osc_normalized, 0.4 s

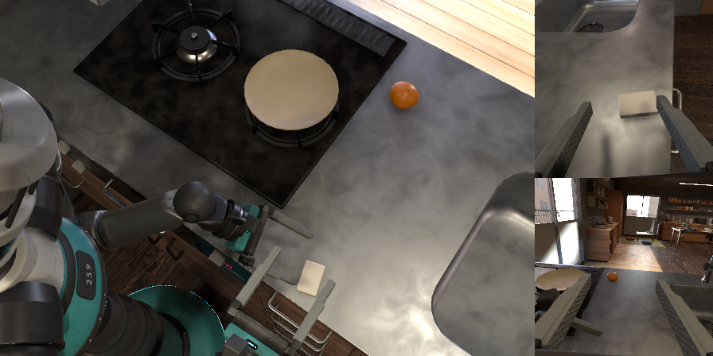R 379 -35 1117, 67 74 -7, 74 -67 -3, 80. L 390 43 913, 71 -36 -61, -49 -87 -6, 79. Camera 336 -231 1917, 2 40 -92, 99 -16 -5

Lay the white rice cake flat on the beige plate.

[0.000, 0.000, 0.000, 0.000, 0.000, 0.000, -1.00, 0.012, -0.063, -0.033, -0.058, 0.026, 0.020, -0.98]
